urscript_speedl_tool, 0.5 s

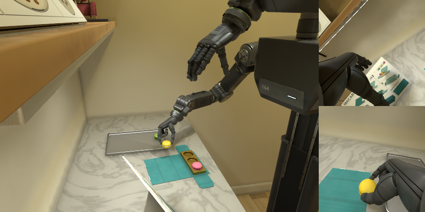R 21 511 845, 1 82 -57, -100 0 -2, 22, tips 13 15 105, 13 60 105, 5 37 53, -8 35 47, -18 35 43. L 119 126 524, 0 100 0, 94 0 33, 81, tips 13 10 103, 18 -89 104, 3 -90 105, -11 -90 102, -24 -88 86. Base. Camera 1408, -1 37 93, 100 2 0

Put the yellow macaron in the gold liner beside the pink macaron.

speedl(in_tool([0.040, -0.142, 0.029, 0.19, -0.01, -0.29]), a=5) # right
rq_move(234) # right
set_thumb([0.000, 0.000, 0.000]) # right
set_index([0.000, 0.000, 0.000]) # right
set_middle([0.000, 0.000, 0.000]) # right
set_ring([0.000, 0.000, 0.000]) # right
set_little([0.000, 0.000, 0.000]) # right
speedl(in_tool([0.000, 0.000, 0.000, 0.00, 0.00, 0.00]), a=5) # left
rq_move(0) # left
set_thumb([0.000, 0.000, 0.000]) # left
set_index([0.000, 0.000, 0.000]) # left
set_middle([0.000, 0.000, 0.000]) # left
set_ring([0.000, 0.000, 0.000]) # left
set_little([0.000, 0.000, 0.000]) # left
set_base([0.000, 0.000, 0.000])
